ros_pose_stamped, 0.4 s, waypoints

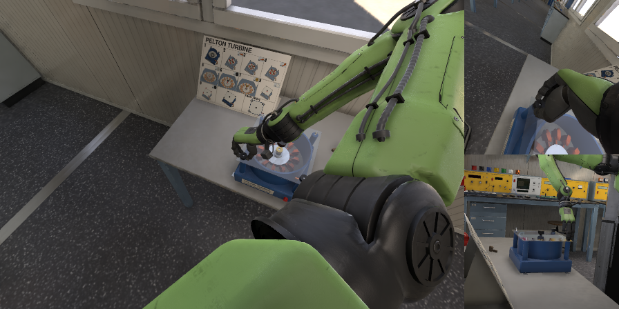R 372 -295 176, -4 3 -100, 96 29 -3, 17, tips 16 30 124, 24 62 126, 6 63 125, -10 43 56. Base. Head -37 57. Camera 106 -42 748, 43 -33 -84, -61 -80 0
pose: {position: {x: 0.3721, y: -0.2953, z: 0.1765}, orientation: {x: -0.596, y: -0.802, z: -0.001, w: 0.025}}
gripper: {position: 0.0171}
thumb: {thumb_x: 0.0158, thumb_y: 0.0304, thumb_z: 0.1236}
index: {index_x: 0.0243, index_y: 0.0621, index_z: 0.1258}
middle: {middle_x: 0.0056, middle_y: 0.0628, middle_z: 0.1253}
ring: {ring_x: -0.0099, ring_y: 0.0432, ring_z: 0.0555}
base: {forward: 0.0000, left: 0.0000, turn_left: 0.000}
head: {pan: -0.651, tilt: 1.000}

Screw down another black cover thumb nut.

pose: {position: {x: 0.3729, y: -0.2949, z: 0.1761}, orientation: {x: -0.697, y: -0.715, z: 0.032, w: 0.033}}
gripper: {position: 0.0020}
thumb: {thumb_x: 0.0178, thumb_y: 0.0481, thumb_z: 0.1177}
index: {index_x: 0.0223, index_y: 0.0501, index_z: 0.1218}
middle: {middle_x: 0.0056, middle_y: 0.0529, middle_z: 0.1213}
ring: {ring_x: -0.0099, ring_y: 0.0432, ring_z: 0.0554}
base: {forward: -0.0001, left: 0.0000, turn_left: 0.000}
